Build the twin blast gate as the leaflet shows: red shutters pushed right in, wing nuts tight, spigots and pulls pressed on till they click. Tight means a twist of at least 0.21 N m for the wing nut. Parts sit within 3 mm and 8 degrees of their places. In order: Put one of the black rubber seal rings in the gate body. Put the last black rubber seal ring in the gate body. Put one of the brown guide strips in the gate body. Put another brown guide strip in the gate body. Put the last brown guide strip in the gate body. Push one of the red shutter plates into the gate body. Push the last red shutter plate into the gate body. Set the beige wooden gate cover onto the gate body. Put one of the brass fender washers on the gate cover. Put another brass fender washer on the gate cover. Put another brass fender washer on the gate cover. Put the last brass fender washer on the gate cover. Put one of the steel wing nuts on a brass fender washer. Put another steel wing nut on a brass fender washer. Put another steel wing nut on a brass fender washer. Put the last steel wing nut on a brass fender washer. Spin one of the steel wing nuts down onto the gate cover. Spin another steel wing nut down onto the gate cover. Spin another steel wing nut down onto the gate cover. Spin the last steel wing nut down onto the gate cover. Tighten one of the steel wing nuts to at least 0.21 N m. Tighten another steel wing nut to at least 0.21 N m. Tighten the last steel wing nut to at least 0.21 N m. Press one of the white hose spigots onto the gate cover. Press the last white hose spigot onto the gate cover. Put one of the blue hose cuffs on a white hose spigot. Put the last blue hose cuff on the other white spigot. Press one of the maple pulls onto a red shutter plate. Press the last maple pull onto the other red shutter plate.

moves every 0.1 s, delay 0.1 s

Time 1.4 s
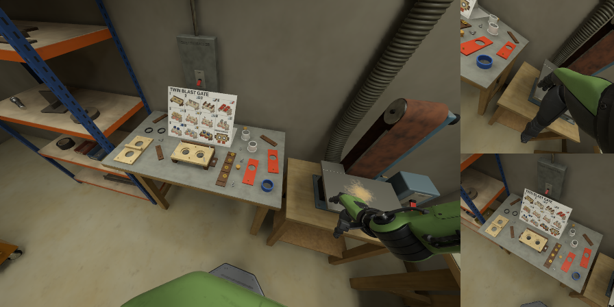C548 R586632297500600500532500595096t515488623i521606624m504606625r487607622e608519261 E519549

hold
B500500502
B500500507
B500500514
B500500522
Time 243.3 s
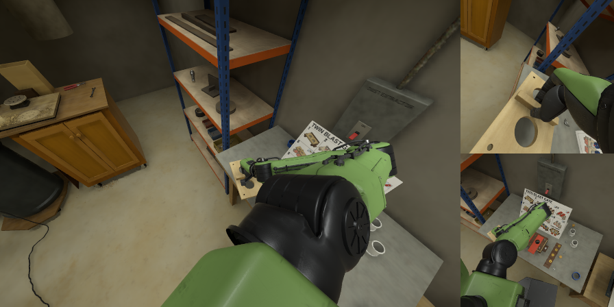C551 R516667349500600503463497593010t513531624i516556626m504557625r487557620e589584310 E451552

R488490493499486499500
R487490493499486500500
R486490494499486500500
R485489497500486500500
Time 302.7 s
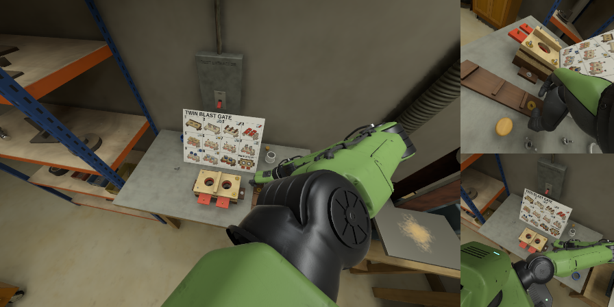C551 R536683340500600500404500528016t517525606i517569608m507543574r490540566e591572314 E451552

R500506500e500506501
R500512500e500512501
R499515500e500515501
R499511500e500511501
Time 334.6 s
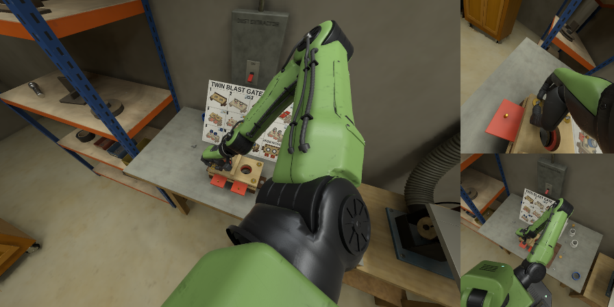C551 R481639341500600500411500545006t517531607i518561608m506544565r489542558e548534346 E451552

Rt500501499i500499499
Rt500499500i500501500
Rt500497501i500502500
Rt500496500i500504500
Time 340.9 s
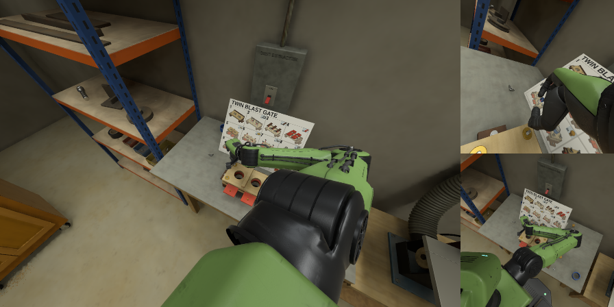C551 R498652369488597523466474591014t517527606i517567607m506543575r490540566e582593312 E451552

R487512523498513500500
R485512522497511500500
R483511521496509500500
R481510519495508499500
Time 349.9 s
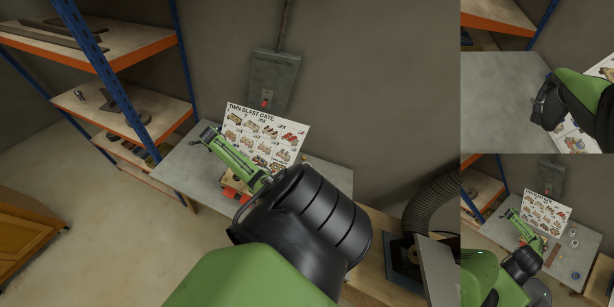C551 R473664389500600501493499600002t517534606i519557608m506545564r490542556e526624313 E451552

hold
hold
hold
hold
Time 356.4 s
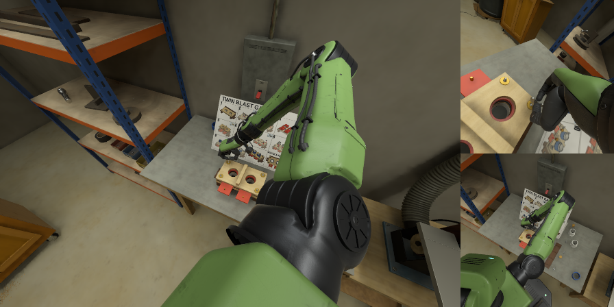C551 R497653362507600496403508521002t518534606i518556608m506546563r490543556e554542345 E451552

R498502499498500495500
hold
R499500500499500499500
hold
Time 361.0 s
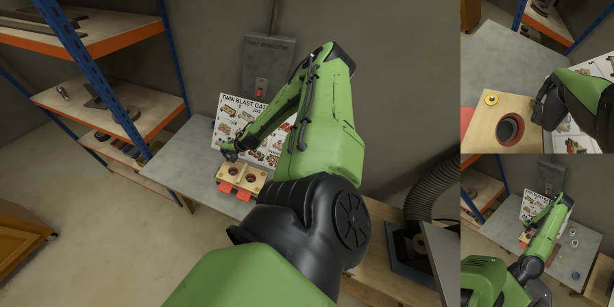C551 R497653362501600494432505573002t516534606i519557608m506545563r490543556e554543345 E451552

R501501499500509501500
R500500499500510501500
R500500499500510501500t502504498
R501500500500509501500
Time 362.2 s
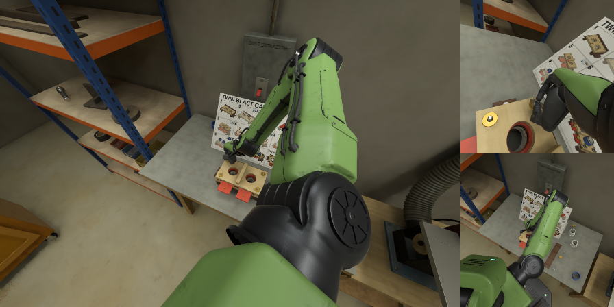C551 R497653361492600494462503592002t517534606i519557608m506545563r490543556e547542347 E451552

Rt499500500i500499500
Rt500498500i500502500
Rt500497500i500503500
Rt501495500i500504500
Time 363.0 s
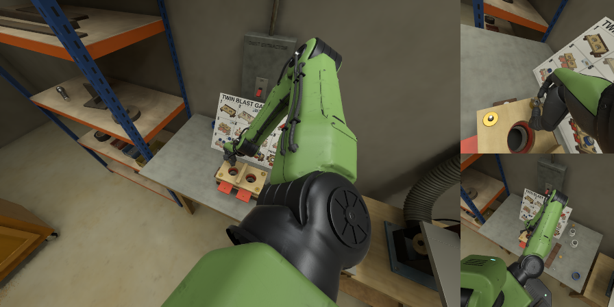C551 R497653361492600494462503592014t516526606i518567608m506544567r490542560e547542347 E451552

Rt501500500m500499505r500499504
Rm500499505r500500503
R500500500
hold
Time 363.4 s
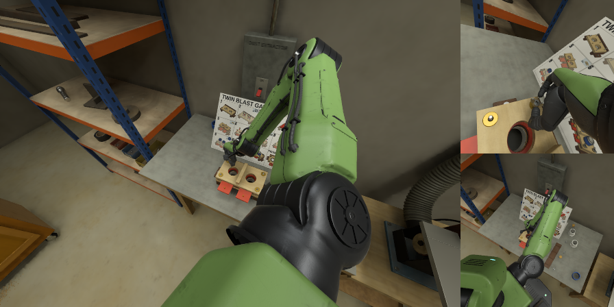C551 R497653361492600494462503592014t517526607i517567608m506543573r490540565e547542347 E451552

hold
R500498500e499497500
R500491500e499491500
R500483500e500483500
R500476500e505480499
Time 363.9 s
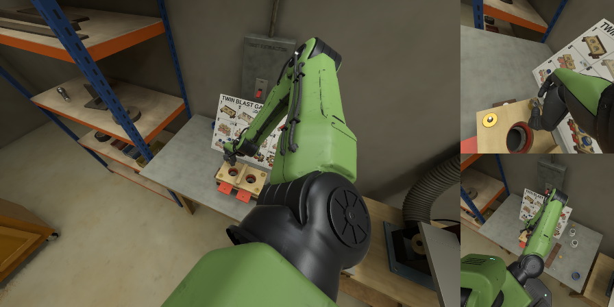C551 R497653361493600494462503592014t517526607i517567608m506543574r490540566e547543347 E451552

R500472499e509479497
R500472499e507478498
R500475500e501478500
R500480501e493476502
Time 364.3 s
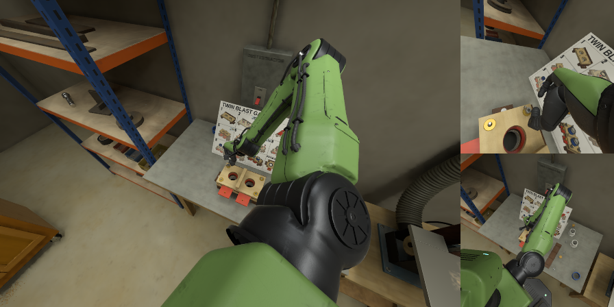C551 R497652361491600495462501592014t517526607i517567608m506543574r490540566e549543347 E451552

R500489500e491483503
hold
R500501500
hold
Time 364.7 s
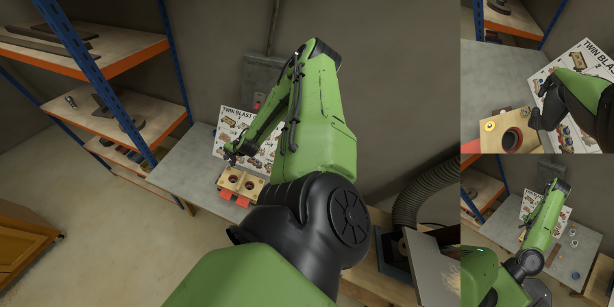C551 R498653361493600494462503592014t517526607i517567608m506543574r490540566e547542348 E451552

hold
hold
B500500494
B500500479
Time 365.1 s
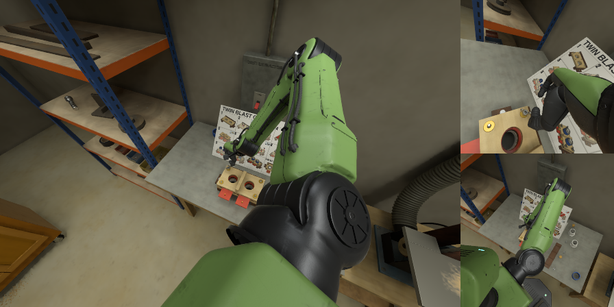C551 R497653361493600494462503592014t517526607i517567608m506543574r490540566e547542348 E451552

B500500463
B500500457
B500500464
B500500481
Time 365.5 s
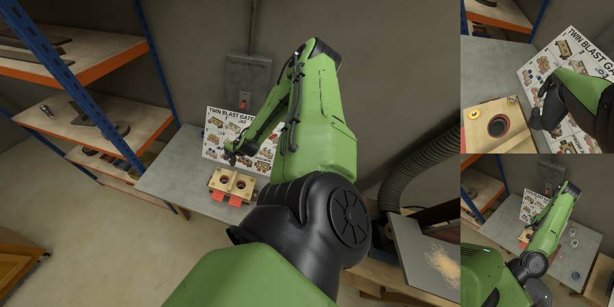C551 R497653361492600494462503592014t517526607i517567608m506543574r490540566e545542348 E451552

hold
hold
hold
hold
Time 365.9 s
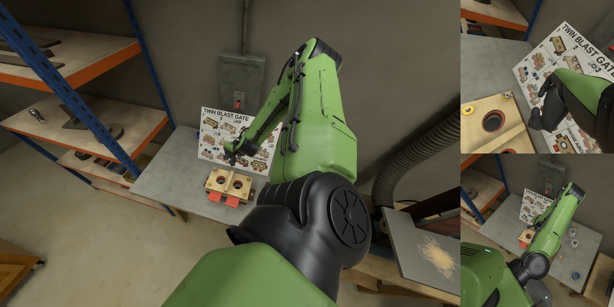C551 R498653362493600494462503592014t517526607i517567608m506543574r490540566e548542347 E451552

hold
hold
hold
hold
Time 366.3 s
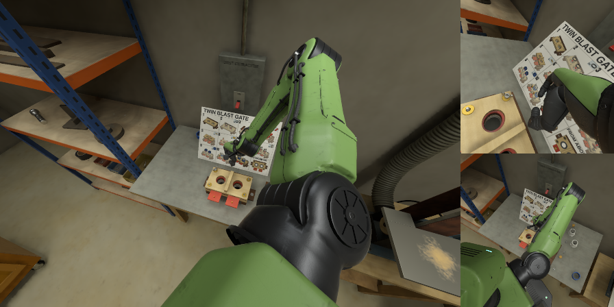C551 R497653361492600494462503592014t517526607i517567608m506543574r490540566e547542348 E451552

R500496500e500496500
R500488500e500488500
R500479500e504482499
R500473499e507479498
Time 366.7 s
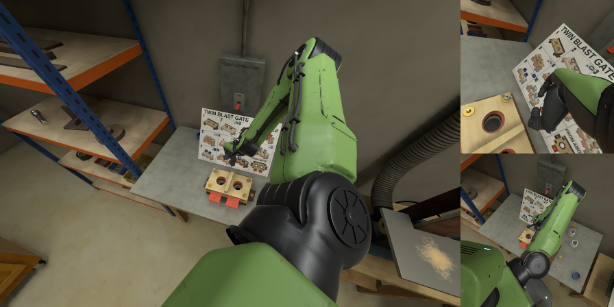C551 R497653361492600494462503592014t517526607i517567608m506543574r490540566e547542347 E451552

R500471499e509479497
R500473500e505478499
R500477500e498477501
R500484500e490478503
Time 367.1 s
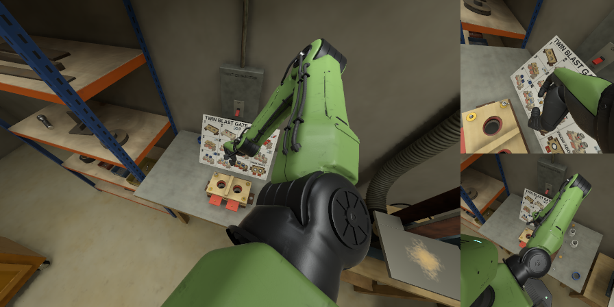C551 R497652362491600495462501592014t517526607i517567608m506543574r490540566e549543347 E451552

Re492487502
hold
R500501500
hold
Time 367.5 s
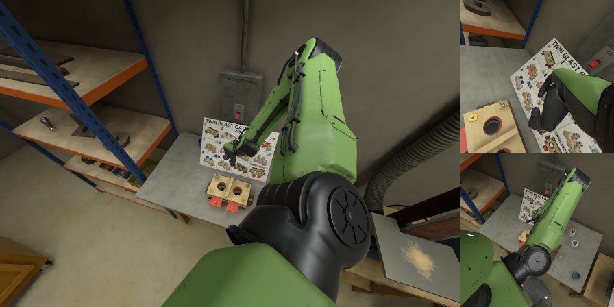C551 R498653361493600494462503592014t517526607i517567608m506543574r490540566e547542348 E451552

hold
R504502500500499499500t500501499i500499499
R508504501499498499500t500503499i500496498m500500499r500500499
R513507502499497499500t500501500i500499500m500500501r500500501
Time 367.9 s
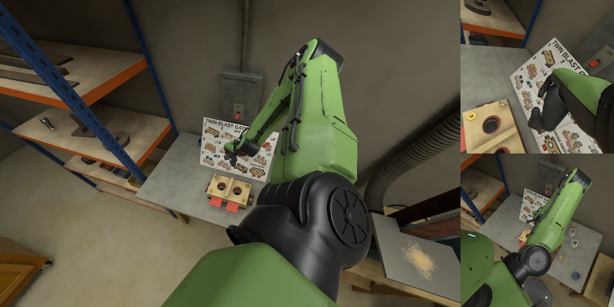C551 R499654362493600494461503592013t517527606i517567608m506543574r490540566e548542347 E451552

R518510502498496499500t500502500i500498500m500500499r500500499
R522512502498495499500t500504499i500496499m500500497r500500497
R524514502499495498500t500501500i500500501m500501500r500500501
R524515501499495499500t500499500i500501500m500500502r500500502
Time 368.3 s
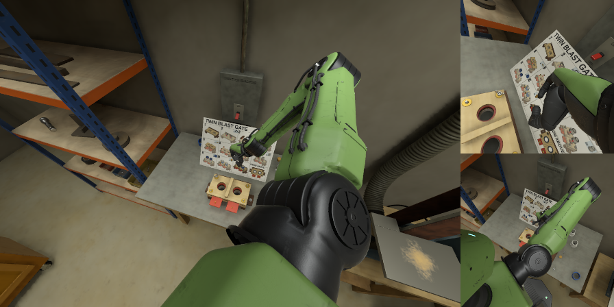C551 R507659363495599491455506589008t517530606i518563607m506543572r490540564e559547343 E451552

R523516499499494499500t500498501m500500502r500500502
R523516498500494500500i500501500m500500501
R523516497500495500500
R523517497500495500500
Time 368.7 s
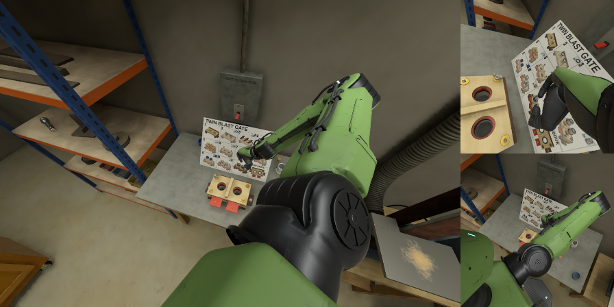C551 R517666362497599490448507585011t517529606i518566608m506543574r490540566e572556336 E451552

R522517496500495500500
R521516495500495500500
R520516494501495500500
R521516493501495500500
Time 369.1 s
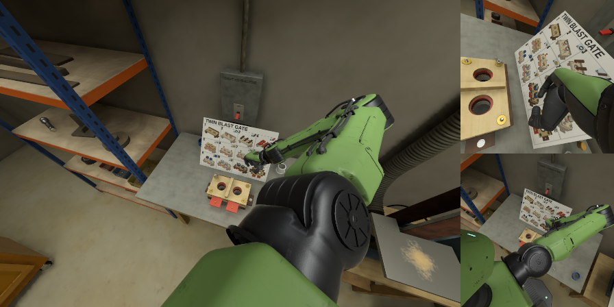C551 R526673360498599490442507581011t517529606i518566608m506544574r490540566e581563328 E451552

R522517492500496500500
R523517491500496501500
R522516491501496501500
R522515493501496500500
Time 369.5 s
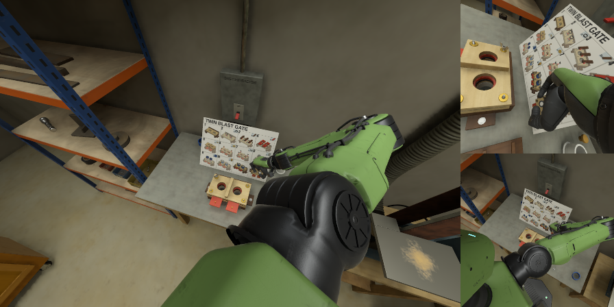C551 R536680357497599490436506577011t517529606i518566608m506544574r490540566e587571319 E451552

R523514494501497500500
R524514494501497500500
R524514494501498500500
R525514497502498500500
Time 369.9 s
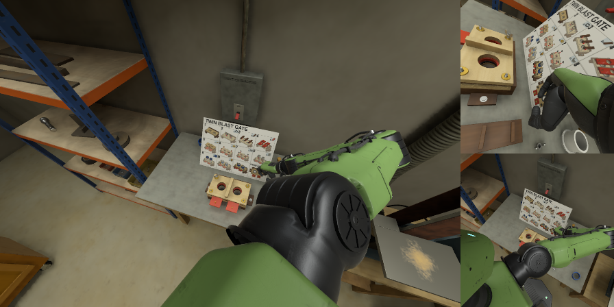C551 R546686354498600492433504574011t517529606i518566608m506544574r490540566e591576312 E451552

R527512500503499500500
R527511502503499499500
R527510503503499499500
R525508504503498499500
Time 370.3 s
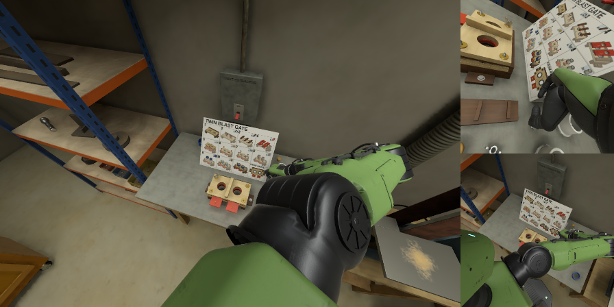C551 R557692355498600496431502573011t517529606i518566608m506544574r490540566e593582306 E451552

R522506505503498499500
R517504505503499499500
R511503504
R505501502
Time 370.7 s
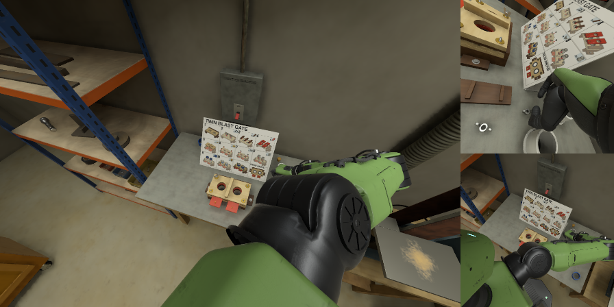C551 R566694357499600500430499571011t517528606i518566608m506544574r490540566e593585303 E451552

hold
R500500500
hold
R500501500
R500505500e500506500
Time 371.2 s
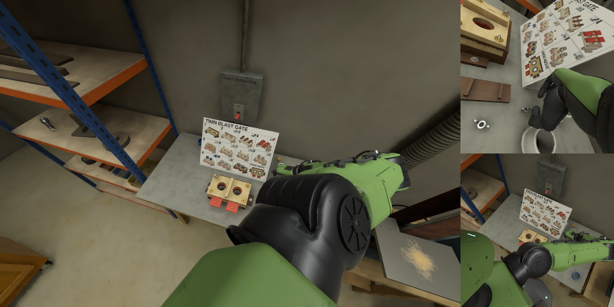C551 R567694357499600500430499571011t517528606i518566608m506544574r490540566e593585302 E451552

R500513500e500514499
R500521500501500500500e500521498
R500525501e499526497
R500524501e500525499
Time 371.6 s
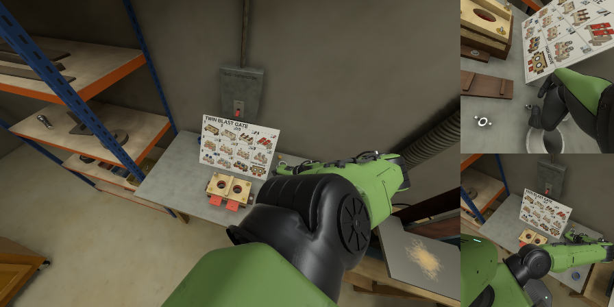C551 R567694357499600501430499571011t517529606i518566608m506544574r490540566e593585302 E451552

R499520501e500519502
R499512500e500512502
Re500504501
R500500499
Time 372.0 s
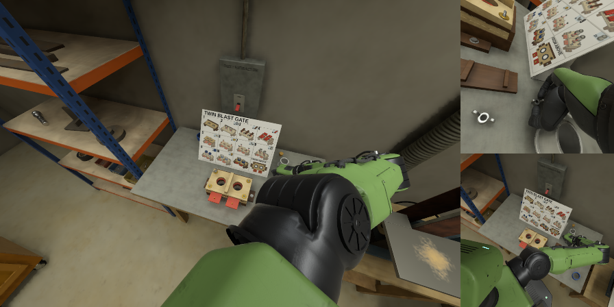C551 R567694357499600501430499571011t517529606i518566608m506544574r490540566e593586302 E451552

hold
hold
hold
Rt500505500i500495500
hold
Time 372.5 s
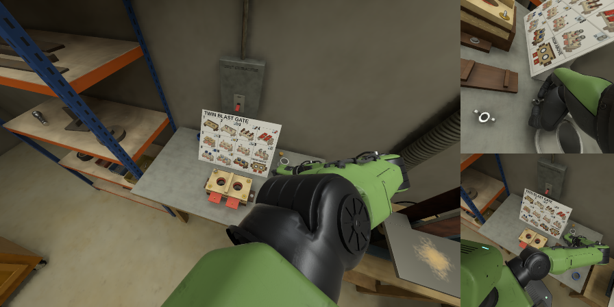C551 R567694357499600501430499571011t517528606i518566608m506544574r490540566e593586302 E451552

Ri501495500
Rt500502500i501495500
Ri501495500
Rt500501500i500495500
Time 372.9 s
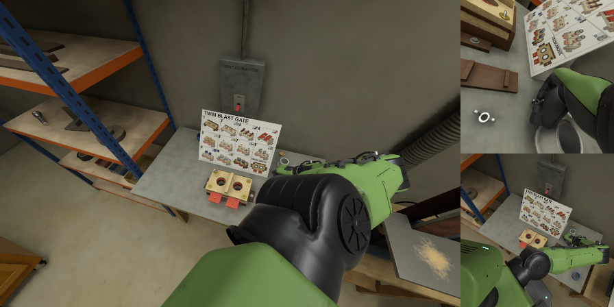C551 R567694357499600501430499571003t517533607i518560608m506544574r490540566e593586302 E451552

Rt500498499i500499499
Rt500501498i500498498m500500499r500500499
Rt501503497i501496497m500500497r500500497
Rt501503499i501498499
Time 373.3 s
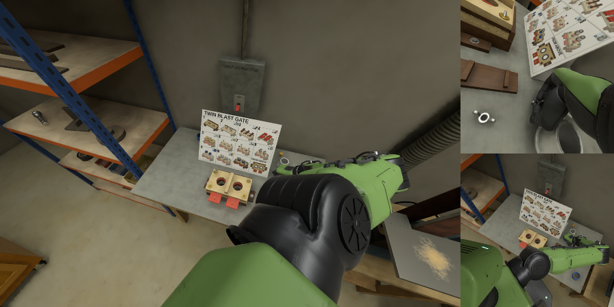C551 R567694357499600501430499571003t517532606i519557608m506544574r490540566e593586302 E451552

Rt500503500i500497499m500500497r500500497
Rt500503499i500495498m500500497r500500497
Rm500500497
Ri501495498m500500497r500500497
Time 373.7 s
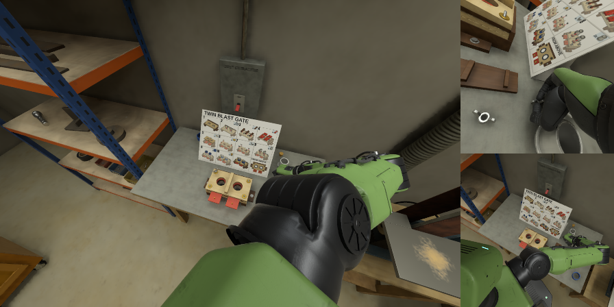C551 R567694357499600501430499571001t518534606i518557608m507544570r490540562e593586302 E451552

hold
Rm500500497r500501497
hold
Rm500500497r500501498
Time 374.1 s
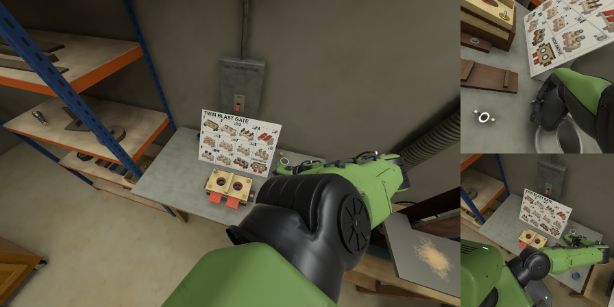C551 R567694357499600501430499571001t518534606i519557608m507544566r490541558e593586302 E451552

hold
Rm500501498r500501499
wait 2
R500498500
R500492500e500492501
